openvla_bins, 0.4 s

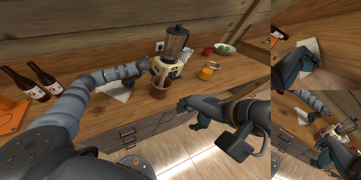R 178 99 317, 0 65 76, -34 -72 61, 44, tips 15 18 124, 21 76 125, 4 76 125, -12 77 122, -27 79 109. L -28 -30 615, 15 59 79, 90 25 -35, 0, tips 13 -37 126, 24 -48 125, 6 -51 126, -10 -43 56, -22 -42 51. Camera 492, 0 -65 -76

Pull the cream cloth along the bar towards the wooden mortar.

128 128 128 128 128 128 116 128 128 128 128 128 128 128 128 128 128 128 128 128 128 128 163 148 129 132 138 119 0 128 128 128 128 128 128 128 128 128 128 128 128 128 128 128
